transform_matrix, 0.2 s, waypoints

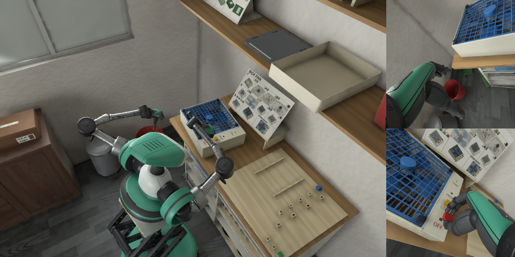R 535 106 946, 0 0 -100, 96 -26 0, 17, tips 15 30 124, 24 61 126, 7 62 125, -10 42 56, -22 42 51. L 365 405 946, 0 1 -100, -90 -43 -1, 96, tips 15 12 123, 21 -106 124, 4 -106 125, -13 -107 122, -28 -104 102. Base. Camera -241 -705 2271, 42 52 -74, 77 -64 -1
right matrix: 0.264 0.964 0.004 0.535 0.964 -0.264 0.002 0.106 0.003 0.004 -1.000 0.946; gripper: 0.017; thumb: 0.015 0.030 0.124; index: 0.024 0.061 0.126; middle: 0.007 0.062 0.125; ring: -0.010 0.042 0.056; little: -0.022 0.042 0.051
left matrix: 0.426 -0.905 0.005 0.365 -0.905 -0.426 0.005 0.405 -0.003 -0.007 -1.000 0.946; gripper: 0.096; thumb: 0.015 0.012 0.123; index: 0.021 -0.106 0.124; middle: 0.004 -0.106 0.125; ring: -0.013 -0.107 0.122; little: -0.028 -0.104 0.102
base: 0.000 0.000 0.000

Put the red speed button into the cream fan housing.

right matrix: 0.282 0.959 0.004 0.537 0.959 -0.282 0.001 0.105 0.002 0.003 -1.000 0.934; gripper: 0.002; thumb: 0.016 0.045 0.119; index: 0.022 0.053 0.123; middle: 0.006 0.054 0.122
left matrix: 0.425 -0.905 0.004 0.365 -0.905 -0.425 0.005 0.405 -0.003 -0.006 -1.000 0.946
